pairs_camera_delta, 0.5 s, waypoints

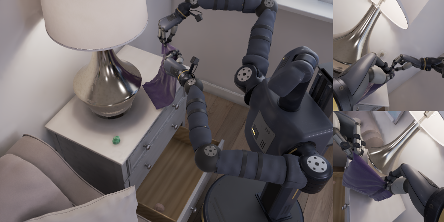R -4 -311 1586, -16 70 70, -91 18 -38, 0, tips 18 40 125, 25 52 126, 7 49 126, -10 43 55, -22 42 51. L 41 -244 1484, 19 -61 77, 97 22 -6, 0, tips 14 -38 125, 24 -48 125, 7 -48 126, -10 -43 56, -22 -42 51. Camera 2007, 1 -66 -75

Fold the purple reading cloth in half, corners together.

R: position x=+0 y=-22 z=-54 rotation rx=-4.6 ry=+6.2 rz=-1.8 thumb thumb_x=+0 thumb_y=+19 thumb_z=-7 index index_x=-4 index_y=-10 index_z=-4 middle middle_x=-1 middle_y=-9 middle_z=-5 ring ring_x=+0 ring_y=+0 ring_z=+0 little little_x=+0 little_y=+0 little_z=+0 | L: position x=-4 y=-30 z=-59 rotation rx=-0.3 ry=+1.1 rz=-4.8 thumb thumb_x=+5 thumb_y=-36 thumb_z=-19 index index_x=-6 index_y=+17 index_z=-8 middle middle_x=-3 middle_y=+18 middle_z=-11 ring ring_x=+0 ring_y=+0 ring_z=+0 little little_x=+0 little_y=+0 little_z=+0
